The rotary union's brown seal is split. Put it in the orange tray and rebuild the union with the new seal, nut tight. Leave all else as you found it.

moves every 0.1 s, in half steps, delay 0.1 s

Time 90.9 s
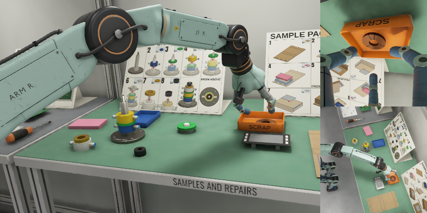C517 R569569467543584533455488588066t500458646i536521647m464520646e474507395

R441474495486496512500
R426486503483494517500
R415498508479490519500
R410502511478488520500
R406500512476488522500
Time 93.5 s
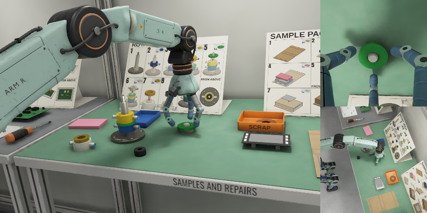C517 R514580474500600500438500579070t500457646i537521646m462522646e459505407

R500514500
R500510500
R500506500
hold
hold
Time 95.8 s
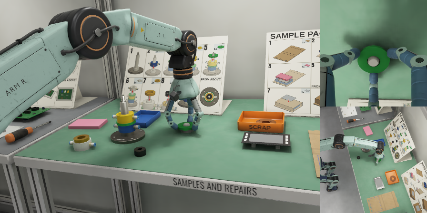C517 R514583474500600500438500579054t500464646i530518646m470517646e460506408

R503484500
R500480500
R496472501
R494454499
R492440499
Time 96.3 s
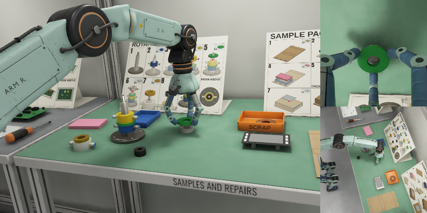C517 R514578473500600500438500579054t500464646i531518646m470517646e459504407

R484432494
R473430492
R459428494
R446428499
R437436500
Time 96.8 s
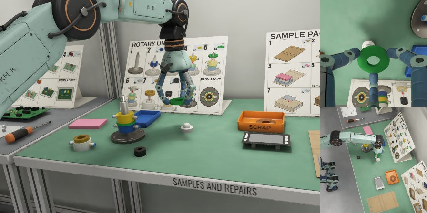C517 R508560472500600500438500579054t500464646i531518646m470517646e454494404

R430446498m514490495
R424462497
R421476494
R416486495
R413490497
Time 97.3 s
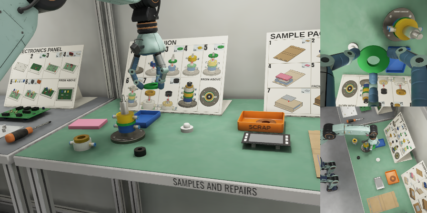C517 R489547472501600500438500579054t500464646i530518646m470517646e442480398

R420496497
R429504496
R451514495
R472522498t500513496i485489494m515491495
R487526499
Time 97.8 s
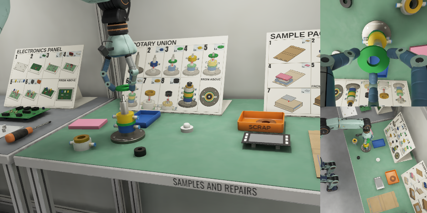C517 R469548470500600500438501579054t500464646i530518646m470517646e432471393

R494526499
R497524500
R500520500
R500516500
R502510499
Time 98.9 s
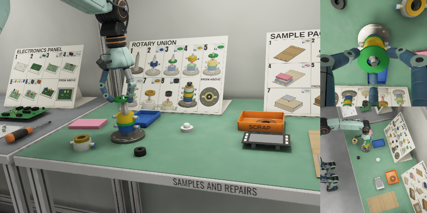C517 R468556470500600500438500579054t500464646i531517646m470517646e432472394

R497506500
R497508500
R498510501
R500512500
R500512500
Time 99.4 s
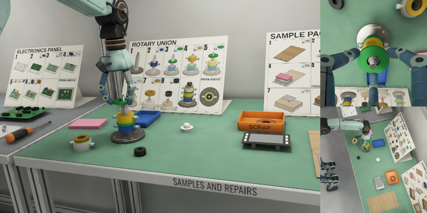C517 R467557470500600500438500579054t500464646i531517646m470517646e432472394

R500512500
R499510498
R499508498
R500506500
hold
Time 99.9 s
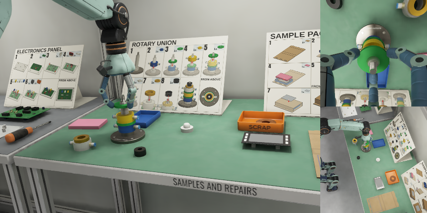C517 R467560470500600500438500579054t500464646i531517646m470517646e432472395

hold
Ri484491495
hold
hold
R499502498
R499506498
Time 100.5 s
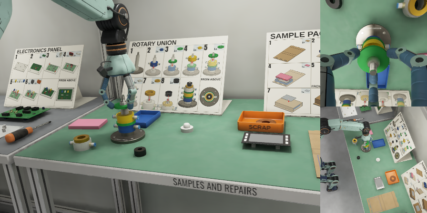C517 R467561470500600500438500579054t500464646i530517646m470517646e432473395

R500510500
R500516500
R502518499
R502516499
R502514499
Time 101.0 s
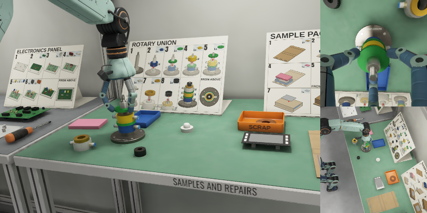C517 R467564470500600500438500579054t500464646i530517646m470517646e433473396

R500512497
R499508498
R500506500
hold
R500504500
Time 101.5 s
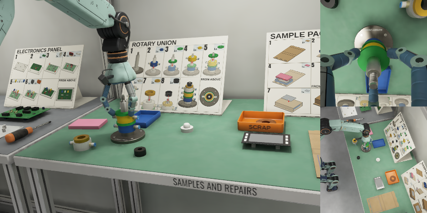C517 R467566470500600500438500579054t500464646i530518646m470517646e433474396

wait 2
Rt500509497i489492496m511493496
Rt500503499i496497499m504497499
Rt500499500i501501500m499500500
Rt500497500i503502500m497502500
Rt500495500i504502500m496502500
Rt500492500i507503500m493504500
Rt500495500i505503500
Rt500498501m496502501
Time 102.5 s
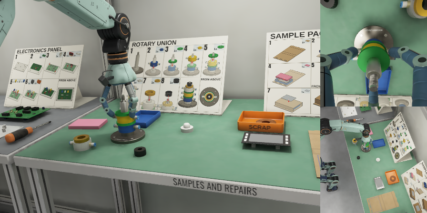C517 R467567470500600500438500579065t500459646i535520646m465520646e433474396

hold
hold
R500492500
R498482501
R498468501
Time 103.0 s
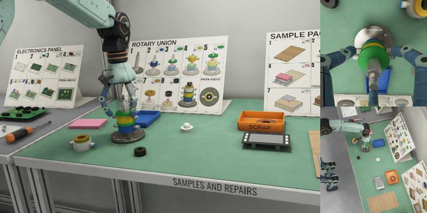C517 R467566470500600500438500579072t500456647i538522646m461522647e433474396

R500454500
R500442497
R499434496
R488432494
R470442489
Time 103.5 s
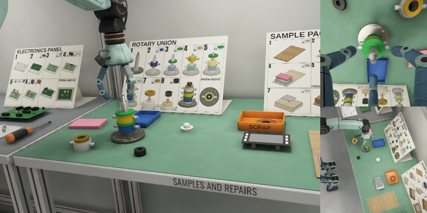C517 R467551470500600500438500579072t500457647i538522646m461522647e431471393

R446462479
R425484469
R416506466
R411520470
R420536473
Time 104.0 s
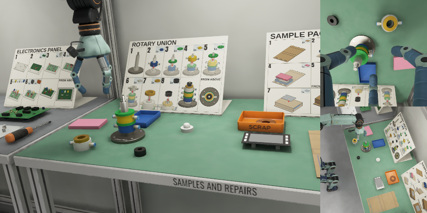C517 R449546463500600500438500579072t500457647i538522646m461522647e424463384

R434552478
R450568484
R464578491
R483582493
R495582493
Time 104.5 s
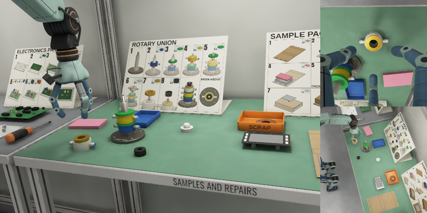C517 R435563458500600500438501579072t500457647i538522646m461522647e419461381

R501574494
R501564494
R499550496
R500538497
R501522502
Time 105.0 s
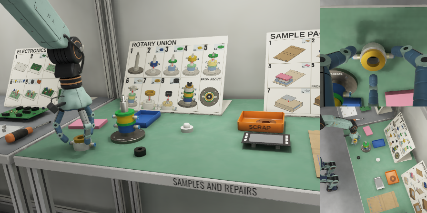C517 R435580457500600499438500579072t500457647i538522646m461522647e421465388

R501514502
hold
hold
hold
Rt500505500i496497501m505498500
hold
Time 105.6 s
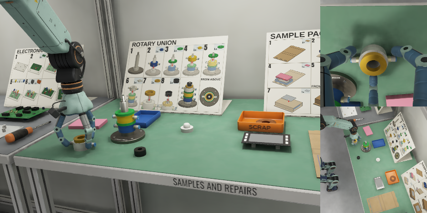C517 R435583457500600500438500579072t500457647i538522646m461522647e421466390

Rt500505500i496497500m505498500
Rt500505500i495497500m505497500
Rt500505500i495497500m505497500
Rt500505500i495497500m505497500
Rt500505500i495497500m505497500
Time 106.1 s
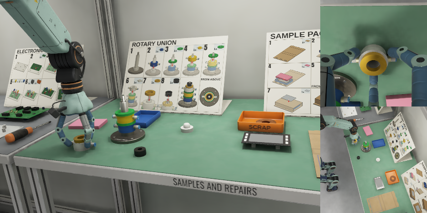C517 R435583457500600500438500579056t500464647i532518647m468518647e421466390

Rt500501500i495497500m505497500
Rt500502499i498499499m502499499
Rt500510497i488493496m512493496
Rt500519493i479488490m522487490
Rt500524491i472484486m528484486
hold
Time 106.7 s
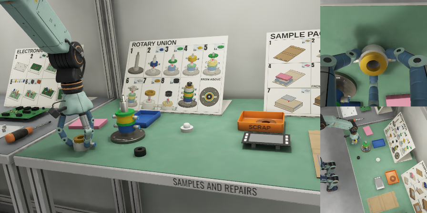C517 R435583457500600500438500579048t500467646i528516646m472516647e421466390

hold
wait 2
R500498500
R502494499
R502486499
R501478502
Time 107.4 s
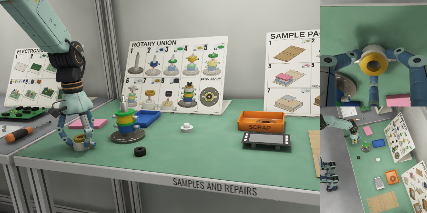C517 R435582457500600500438500579047t500468646i528516646m473516647e421466390

R500468500
R500458500
R499448498
R499444498m526483486
R500440500
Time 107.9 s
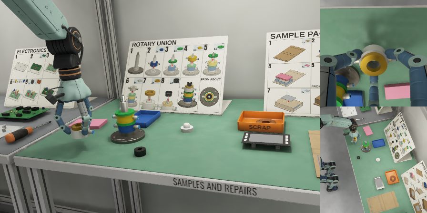C517 R435572457500600500438500579047t500468646i528516646m473516647e420463385

R503438500
R508440504
R513444508
R518444512
R522446511
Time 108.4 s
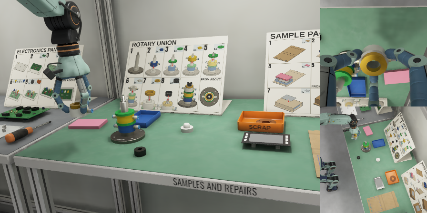C517 R437556458500600500438500579047t500468646i528516646m473516646e419460380

R529450514
R536458516500502500500
R543468519
R548478520
R554488521
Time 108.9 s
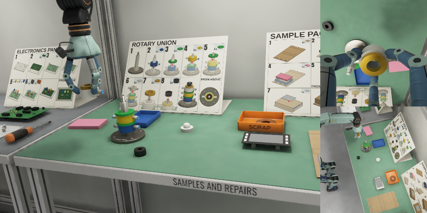C517 R446544462500600500439500579047t500468646i528516646m473516646e421461381

R558492520500502500500
R558494520
R555496520
R547504518
R539510517
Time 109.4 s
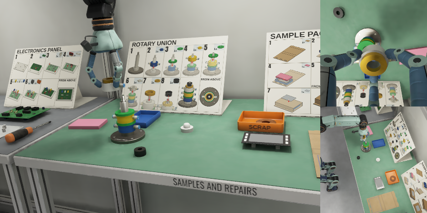C517 R462543468499600500440500580047t500468646i528516646m473516646e428467388

R528516512
R518522505
R510524500
R504522499
R502520499
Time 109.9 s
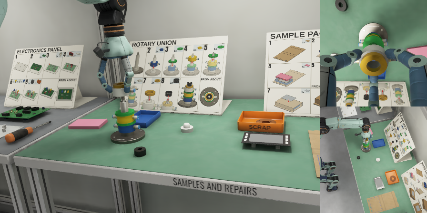C517 R467548470499600500440500580047t500468646i528516646m473516646e431470393

R500518497
R502512499m525482486
R500506500
R500502500
hold
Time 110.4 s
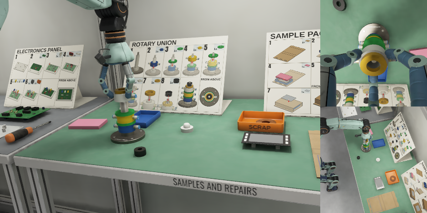C517 R467552470500600500440500580047t500468646i527516646m473516646e432471393

hold
R498500501500502500500
R500500503
R500504503500502500500
R501508502500504500500
R498508501
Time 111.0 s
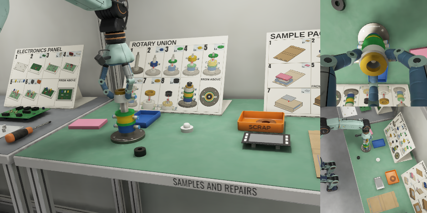C517 R467553470500600500441500581047t500468646i527516646m473516646e432471394

R498508501
R498510501
R500512503
R500512503
R500510503
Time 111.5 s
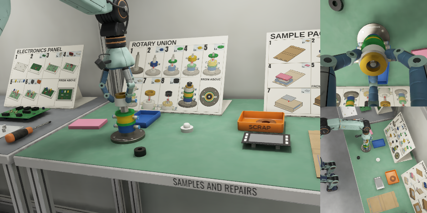C517 R467556471500600499442500581047t500468646i527515646m473515646e432472394

R498508501
hold
R500500503
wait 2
R500500500
R500502500
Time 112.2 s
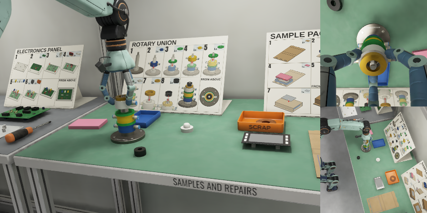C517 R467558470500600500442500581047t500468646i527515646m473515646e432472395

R500506500
R501510502
R501510502
R500508500
R501508502
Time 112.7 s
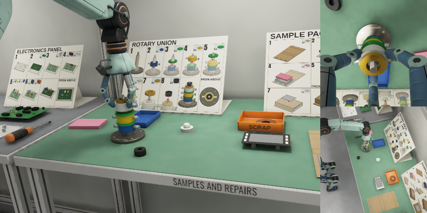C517 R467560470500600500442500581047t500468646i527515646m473515646e432473395

R501508502
R501506502
R501504502
R501502502
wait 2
Rt500511497i486492495m514491495
Rt500501500i499500500m501500500
Rt500498500i502501500m498501500
R500500500t500496500i503502500m496502500
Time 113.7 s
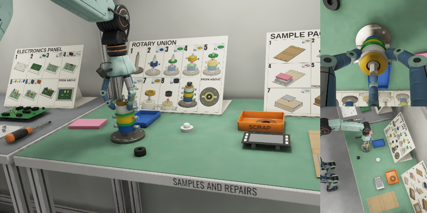C517 R467561471500600500442500581048t500467647i528516646m473516647e433473395

Rt500491500i507505500m491505500
R502498499t500491500i508505500
R502494499t500495500i505503500m495503500
R499488498t500499500
R497480500
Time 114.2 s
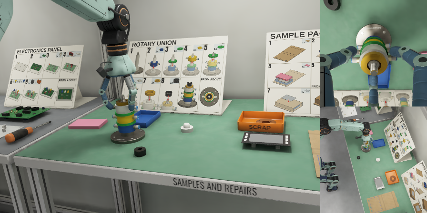C517 R468561470500600500442500581068t500457647i536521647m464521647e433473395

R498474501
R498472501
R500476500
R500486500
hold
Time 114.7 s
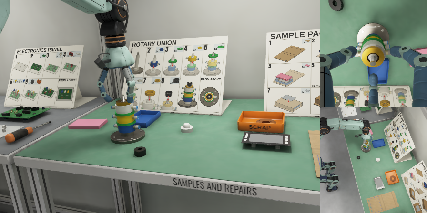C517 R467554470500600500442500581068t500458647i536521647m464521647e432472394

hold
R500492500t500506500i495497500m505497500
R502480499t500502500i497499500m503498500
R504464492500498500500t500509498i488493497m512493497
R506456481500496500500t500505500i496498500m505497500
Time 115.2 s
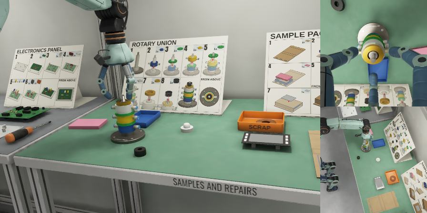C517 R467552470500600500442500581061t500461647i534519647m467519647e432471393

R514462461500494500500i497498500m504498500
R523476438500494500500t500503501i499499501m501500501
R529494419t500506498i492495498m508496498
R528508407t500515495i482489493m518489493
R527524413t500504499i496498499m504498499
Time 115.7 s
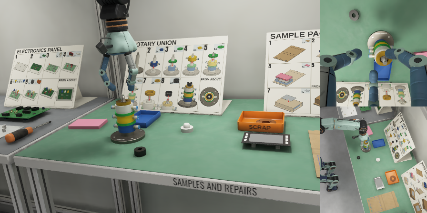C517 R472545458500600500438500579046t500468646i527515646m474515646e430464383

R525538424t500496502i505503502m494503502
R521556439i510506504
R517570454
R511576473m497502501
R504578488
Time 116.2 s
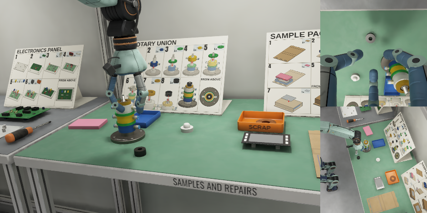C517 R478557439500600500438499579044t500469646i526515646m475515646e429460375

R501580494
R500578500
R500564500
R502548499
R502534499
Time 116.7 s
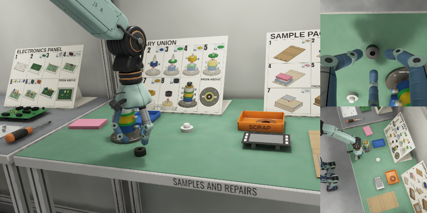C517 R479577437499600500438500579045t500469647i527515646m473515646e434465382

R500526500
R497518500
R497512500
hold
hold
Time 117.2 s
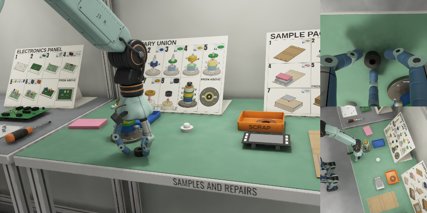C517 R479584437500600500439500579045t500469647i527515646m473515646e436467384

hold
R502502499t500505500i496498500m504498500
R504504499
Rt500505500m504498500
R502500499t500505500i496498500m504497500
Rt500505500m504497500
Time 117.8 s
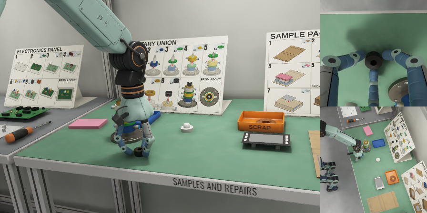C517 R479585437500600500438500579035t500475647i523513646m478513647e437467384

Rt500505500i497498500m504497500
Rt500505500i497498500m504498500
Rt500500499i497498500m501500500
Rt500499500i496498501
Rt500506498i495497498m507496497
Rt500517494i483490491m519489490
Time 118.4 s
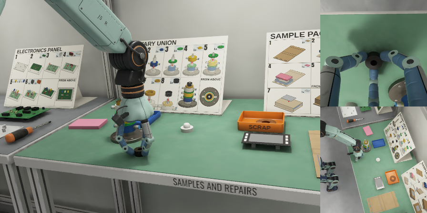C517 R479584437500600500439500579029t500478647i519511647m480512647e437467384

Rt500521490i477487485m525486485
hold
hold
R500496500500498500500
R502490499
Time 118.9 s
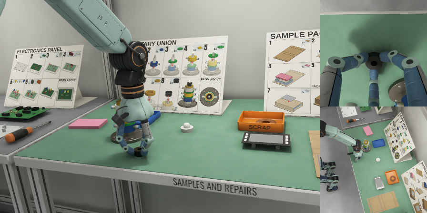C517 R479585437500600500438500579025t500481646i518511646m482511646e437467384

R502480499500496500500
R500470497500490500500
R499462498500482500500
R499456498500476500500t500521489i476486484m526484483
R501450502500468500500t500523487i473484481m529482480
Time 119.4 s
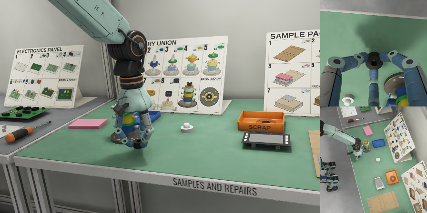C517 R479577436500600500431500572025t500481646i518511646m482511646e435465382

R500446503500464500500t500525485i470483478m532481477
R500444503500462500500
R500444503500462500500
R496446505500462500500
R494452509498464501500
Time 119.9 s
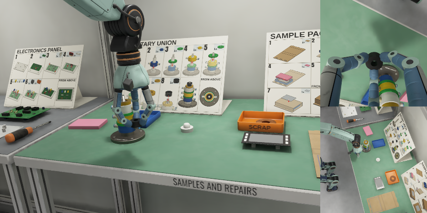C517 R479562437500600500410500544024t500482646i517511646m482511646e431461376

R496454515498464501500
R498456521500462500500
R496462522500462500500
R493466522500464500500
R490470524500462500500
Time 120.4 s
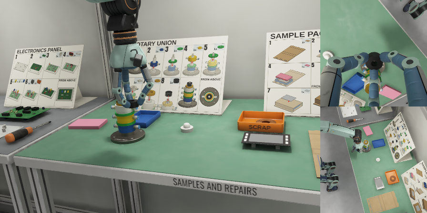C517 R478551441500600500401500511024t500482646i517511646m482511646e429460375

R489472530500462500500
R488478535500464500500
R487484541500464500500
R484492543500462500500
R482496544500462500500
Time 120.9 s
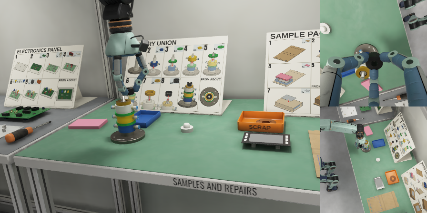C517 R475545451500600499403500476024t500482646i517511646m482511646e429462379

R482496544501464502500
R485496545501462502500
R485496545500462500500
R485498545500464500500
R487502541500464500500
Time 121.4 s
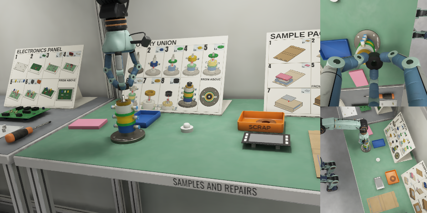C517 R470544463500600499418500443024t500482646i517511646m482511646e430466386

R488508535500464500500
R491514526503470500500
R493518517503480500500i471483479m533482477
R496518508500488500500
R500516503
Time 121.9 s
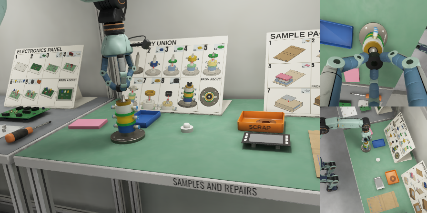C517 R467547470500600499435500424024t500482646i517511646m482512646e431470392

R501512502
R500508500
R500504500
hold
hold
R500500500
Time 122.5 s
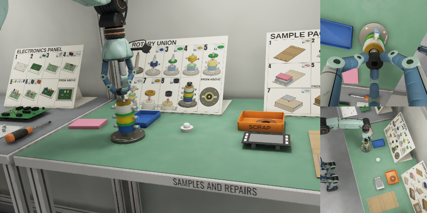C517 R468549470500600499436500423024t500482645i518511646m482512646e431471393

R501502502
hold
R501504502t500524486i470484479
R500504500
R497504500
R497504500
